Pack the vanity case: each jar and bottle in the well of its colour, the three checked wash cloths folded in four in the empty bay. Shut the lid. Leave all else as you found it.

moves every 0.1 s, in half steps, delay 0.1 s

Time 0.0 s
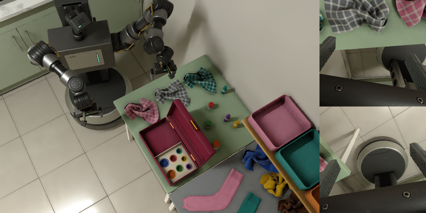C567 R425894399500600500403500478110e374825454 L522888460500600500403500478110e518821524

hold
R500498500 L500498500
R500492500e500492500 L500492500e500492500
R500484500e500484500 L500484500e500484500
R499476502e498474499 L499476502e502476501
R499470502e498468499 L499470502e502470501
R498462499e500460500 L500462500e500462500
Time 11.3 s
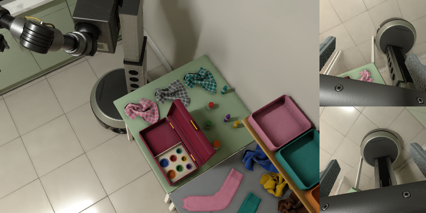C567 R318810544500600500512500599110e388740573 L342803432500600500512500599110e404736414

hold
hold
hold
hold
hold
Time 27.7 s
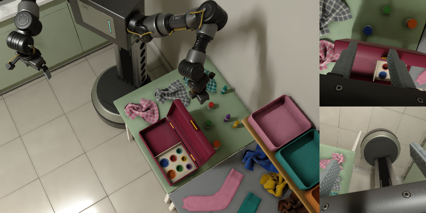C567 R380809421500600500415500552110e382740496 L566847407517598510547501412047e567754456

L587552512501520491500
L581556513501520491500
L575560511501520491503
L568566511500518493500
L562568512500518493495
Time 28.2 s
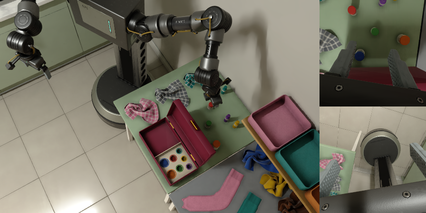C567 R380809421500600500415500552110e382740496 L588862410525597508530501405050e574762457

L557572513501516491500
L554574513501516491500
L552576512500516493500
L550576513500516493500
L550574513498514492500
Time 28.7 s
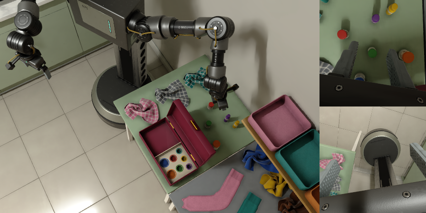C567 R380809421500600500415500552110e382740496 L603881414531595506515501401045e579772455

L545572509498512492500
L537572506499510494500
L529572503501508496500
L521568498
L514564497498502499500
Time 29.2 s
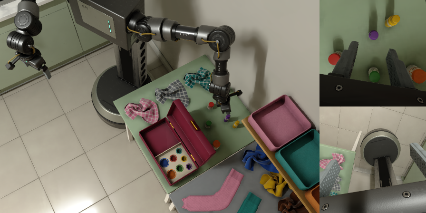C567 R380809421500600500415500552110e382740496 L614900416537593502505501400045e582785449

L508556496
L505544496
L502530497
L503518499
hold
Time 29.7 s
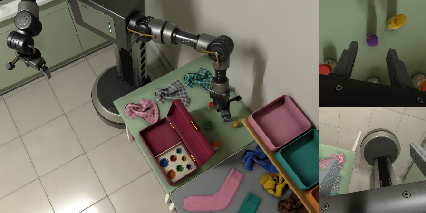C567 R380809421500600500415500552110e382740496 L616913415537593502504500400045e583795444

L500502500
hold
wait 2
L502504501500500500503
L504510501500500500495
L509520501
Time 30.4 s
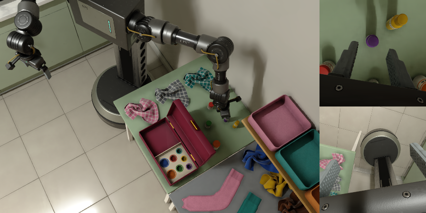C567 R380809421500600500415500552110e382740496 L616915415537593501504500400048e583796444

L513530502500500500489
L516534501
L514534500
L510526500
L507516500
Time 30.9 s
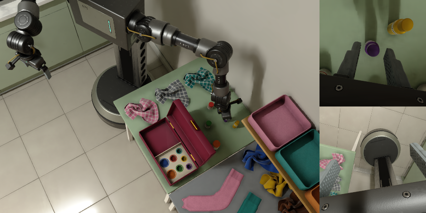C567 R380809421500600500415500552110e382740496 L620922415537593502504500400037e583802441

hold
L502500501500500500503
hold
hold
L500500500500500500495
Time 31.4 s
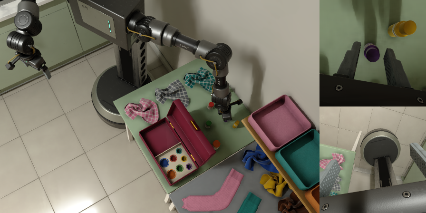C567 R380809421500600500415500552110e382740496 L621924415537593501504500400041e583804440

hold
hold
hold
L499498502500500500464
hold
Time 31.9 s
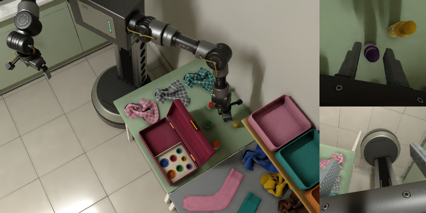C567 R380809421500600500415500552110e382740496 L621924415537593502504500400036e583804440

hold
hold
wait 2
L500496500
L498490499
L496478499
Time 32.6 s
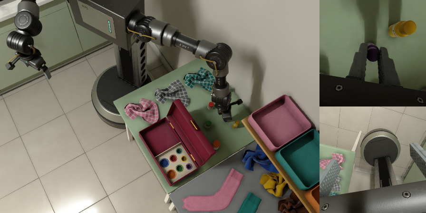C567 R380809421500600500415500552110e382740496 L621924415537593502504500400018e583804440

L493466500e506478516
L487452498
L483440496
L479430492
L472424488
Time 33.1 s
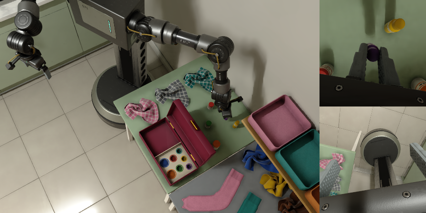C567 R380809421500600500415500552110e382739496 L618913414537593501504500400018e584796445

L465418480
L459412474
L456408472
L455408474e488456514
L455406471e486458512
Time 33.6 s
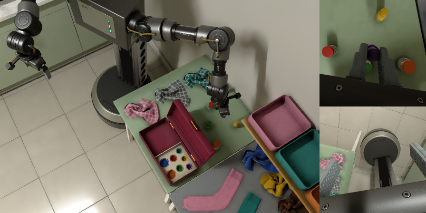C567 R380809421500600500415500552110e382739495 L608891409537593501504500400018e582782449

L456408472e483458507
L456406472e479456502
L455408471e477458498
L452414467e472460488
L451424461e457450475
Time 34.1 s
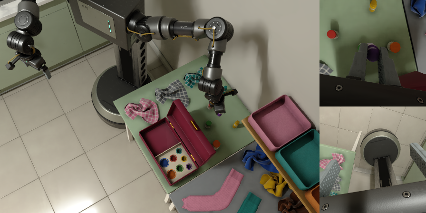C567 R380809421500600500415500552110e382740496 L597867401537593501504500400018e577771452

L448438452e450454460
L442454443500500500500e451470451
L440472432e440474439
L436484424e435482428
L435490418
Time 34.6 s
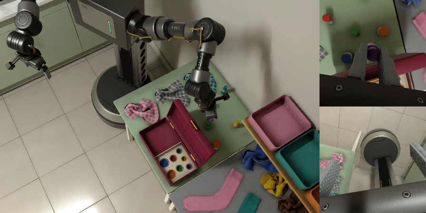C567 R380809421500600500415500552110e382740496 L582854387538593502504500400018e564761441

L432494416
L433496417
L438498421
L443506424e440524436
L451518427
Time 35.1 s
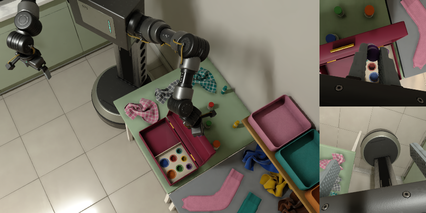C567 R380809421500600500415500552110e382739496 L565853366538593502504500400018e547761422

L464536433
L473550437
L483562444
L490564452
L494560459
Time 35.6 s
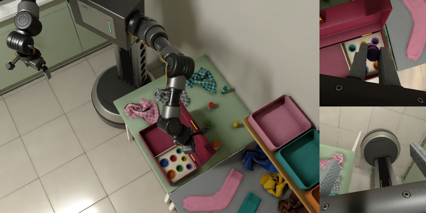C567 R380809421500600500415500552110e382740496 L557865350537593502504501400018e533772407

L495548465
L497532476
L497518486
L499508494
hold
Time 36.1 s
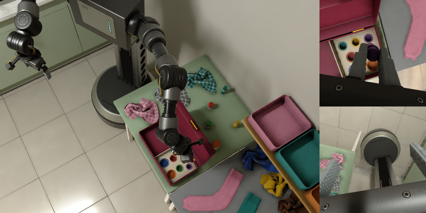C567 R380809421500600500415500552110e382740496 L556875343537593502504500400018e527783400

hold
hold
hold
R500504500 L501502503
R499512502e500512500 L499512502e503516499
R499526502e500528500 L500526500e500532500
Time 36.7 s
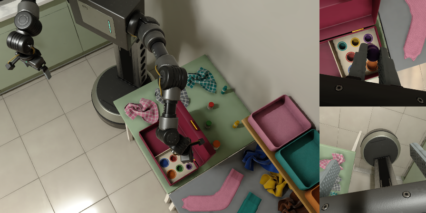C567 R380810421500600500415500552110e382740495 L556875343537593502504500400018e527783400

R500540500e500542500 L500542500e498544499
R501552498e498546499 L498552499e498548499
R500556500e497546498 L500556500e499552497
R499550502e498544499 L500548500e501546498
R499542502e500542500 L499540502e500542500
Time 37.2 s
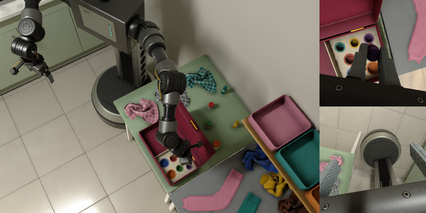C567 R380821421500600500415500552110e381749495 L556886343537593502504500400018e527794400

R499540502e502544501 L499538502e500542500
R499544502e500544500 L499542502e500546500
R500542500e500544500 L500542500e500544500
R500542500e500544500 L500542500e500544500
R500544500e500544500 L500542500e498544499
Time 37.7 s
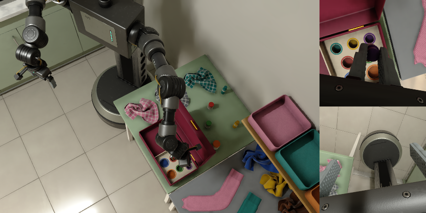C567 R380832421500600500415500552110e381761495 L556897343537593502504500400018e527806400

R499544502e500544500 L499544502e498544499
R499536502e502542501 L499536502e499540502
R500522500e505534503 L500522500e499530502
L500508500
hold
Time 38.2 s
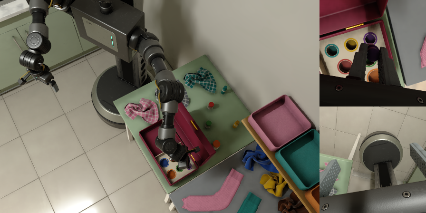C567 R380841421500600500414500552110e382771496 L556907343537593502504500400018e527816400

hold
hold
hold
L503504499
L507510500
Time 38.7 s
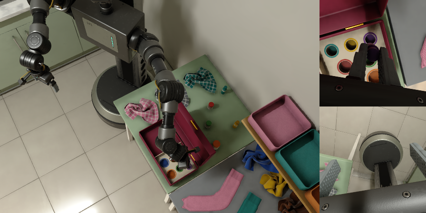C567 R380842421500600500415500552110e382772496 L556907343537593501504500400018e527816400

L513518502
L516524501
L518526503
L516528501
L512526501
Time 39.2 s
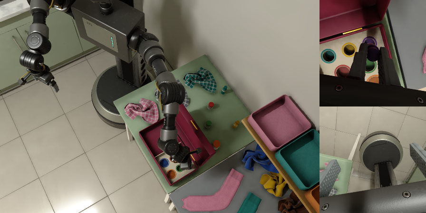C567 R380842421500600500415500552110e382772496 L559912343537593502504500400018e529819399

L504520501
L500514500
L500508500
hold
hold
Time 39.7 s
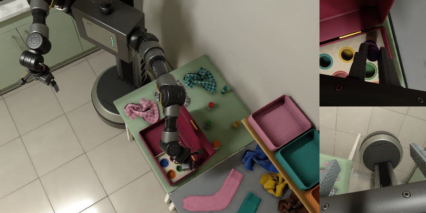C567 R380842421500600500415500552110e382772496 L561917343537593502504500400018e529823399

L499500502
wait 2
L500500500
L500502500
L499506502
L499508502
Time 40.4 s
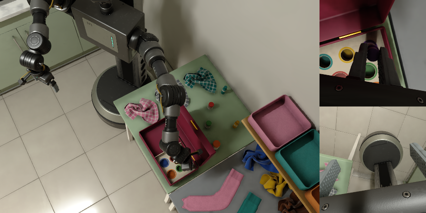C567 R380842421500600500415500552110e382772496 L561917343537593501504500400018e529823399

L499510502
L500510500
L500508500
L500504500
hold
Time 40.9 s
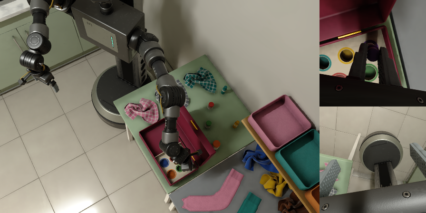C567 R380842421500600500415500552110e382772496 L561920343537593502504500400018e529824398

hold
L499502502
L499504502
L500508500
L500510500
L500510500
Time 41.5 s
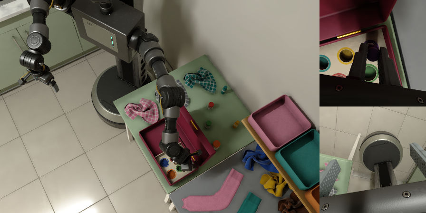C567 R380842421500600500415500552110e382772496 L561921343537593501504500400018e529825398

hold
L500502500
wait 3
L499500502500500500516
hold
hold
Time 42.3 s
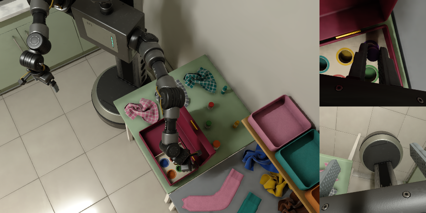C567 R380842421500600500415500552110e382772496 L561923343537593502504500400018e529826398

hold
hold
L500498500
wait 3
L499496502
L497490501
L493480500
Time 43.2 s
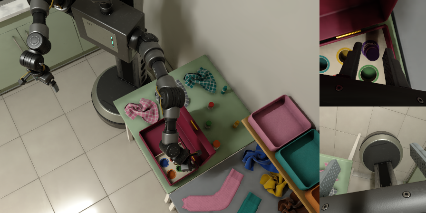C567 R380842421500600500415500552110e382772496 L561922343537593502504500400034e529826398

L488468499
L486454503
L484438506500500500504
R499500502 L482424512e500448517
L484416516500498500500e502446521
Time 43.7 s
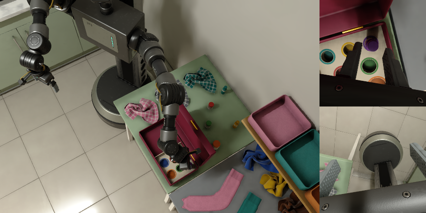C567 R380842421500600500415500552110e382772496 L558913344537593501504500400034e528819400

L485412521e505442525
L487410530501496498500
L489410541501496498500
L492412550500494500500
L495416560502494501500
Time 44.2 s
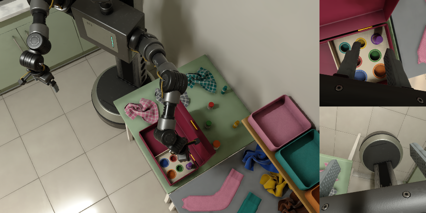C567 R380842421500600500415500552110e382772496 L555893349538593502506500400038e530802407

L500422566503492499500
L509430572
L517442573500494500500
L532456573e535454566
L548468575502496501500
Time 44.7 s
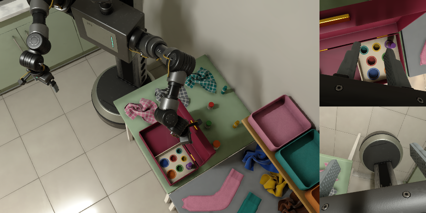C567 R380842421500600500415500552110e382772496 L555871366537593503511499401038e538787423

L561482574
L568494574
L575500574
L576502572e546492566
L575506567e531488561
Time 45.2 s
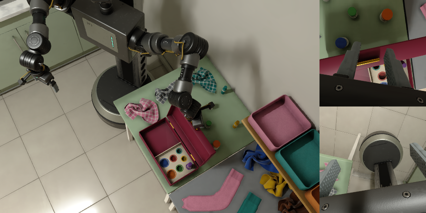C567 R380842421500600500415500552110e382772496 L571867385537593504512500401038e552782440

L574512561
L573524553
L572538540
L573554529
L573562521
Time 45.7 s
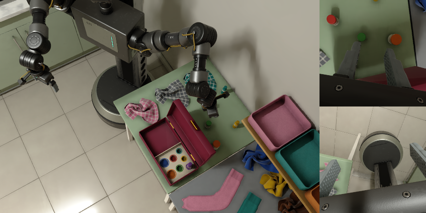C567 R380842421500600500415500552110e382772496 L590872400537593505512500401038e562783453

L571566517
L570568515
L570570515499500497500
L569568514
L565566511
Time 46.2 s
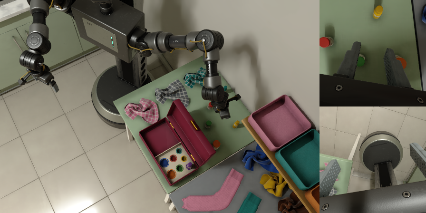C567 R380842421500600500415500552110e382772496 L609889404537593505513500401038e572794454

L559564507
L550562505
L543560501
L537554496
L532550496
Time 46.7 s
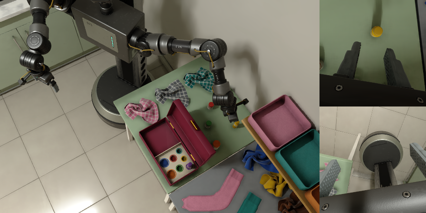C567 R380842421500600500415500552110e382772496 L623905406537593505513500401038e578807450

L525542495
L519534496
L511524498
L508514498
L503506499
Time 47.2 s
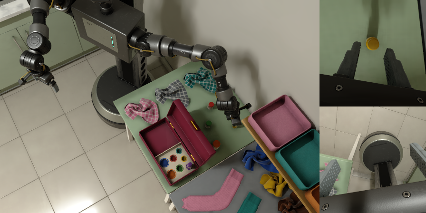C567 R380842421500600500415500552110e382772496 L630916405537593505513500401038e580815446

hold
hold
L500498500
hold
L500502500
L502506501
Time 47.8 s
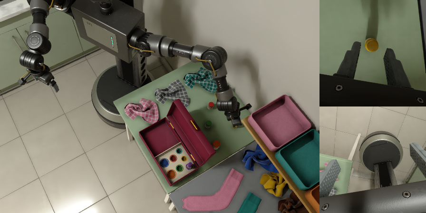C567 R380842421500600500415500552110e382772496 L630917405537593505513500401038e580816446

L504510501500500500503
L509516501
L510522502500500500497
L509524501
L507520500
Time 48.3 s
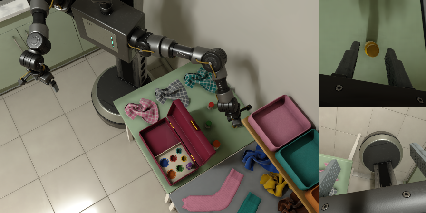C567 R380842421500600500415500552110e382772496 L632921405537593505513500401041e581819445

L506514502
L503508502
hold
L500500500
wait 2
L500498500500500500465
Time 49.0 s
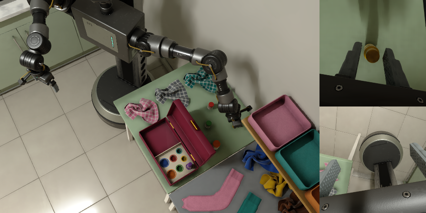C567 R380842421500600500415500552110e382772496 L633924405537593505513500401035e581821444

hold
hold
hold
hold
hold
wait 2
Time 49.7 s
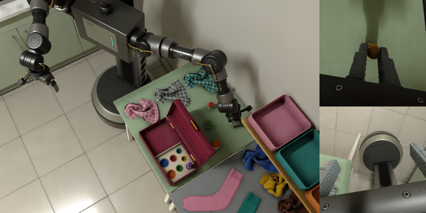C567 R380842421500600500415500552110e382772496 L633924405537593505513500401018e581821444

L500496500e503500507
L497490501e503496509
L492478502
L486468503
L479458502
L474452502
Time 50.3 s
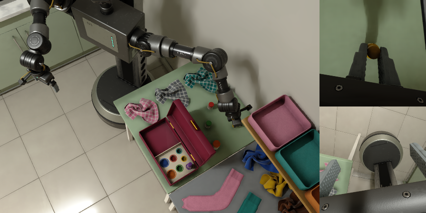C567 R380842421500600500415500552110e382772496 L632920405537593505513500401018e581818446

L468448500
L466446500
L460442499
L453438497
L449428493
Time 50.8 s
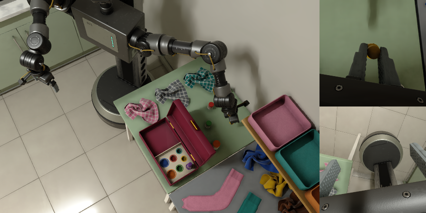C567 R380842421500600500415500552110e382772496 L624907405538593505513500401018e578807450

L445422491e477452516
L442416489
L438412488
L436410487
L434410486
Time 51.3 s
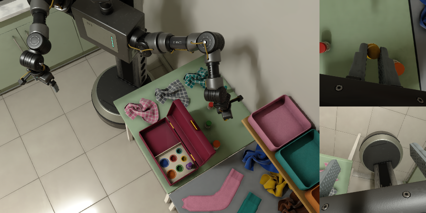C567 R380842421500600500415500552110e382772496 L609887403538593504512500401018e572794453

L435410484
L435412484
L435416482
L432426475
L429440465
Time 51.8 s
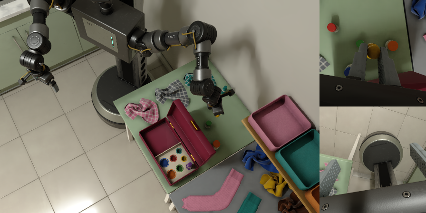C567 R380842421500600500415500552110e382772496 L594866400538592505512500401018e559780454

L424458455
L421476442
L419490434
L417498430
L418502429
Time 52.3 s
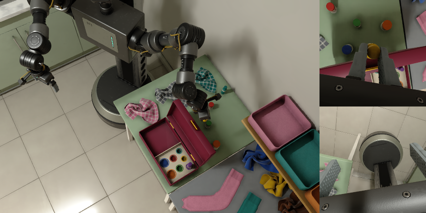C567 R380842421500600500415500552110e382772496 L573855387538593505513500401018e544775444

L426512431
L435524433
L449542437
L459560440
L470578445
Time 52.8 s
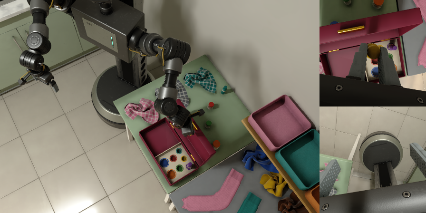C567 R380842421500600500415500552110e382772496 L555859369538592505513500401018e530779427

L479588449e498560440
L489594456e514570444
L496596463e515570450
L504596473
L508594481
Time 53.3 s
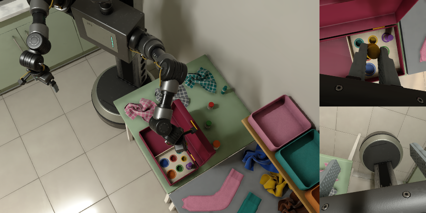C567 R380842421500600500415500552110e382772496 L549882357537593505513501401018e529795412

L514590490
L517586497
L516578501
L513568502
L509554501
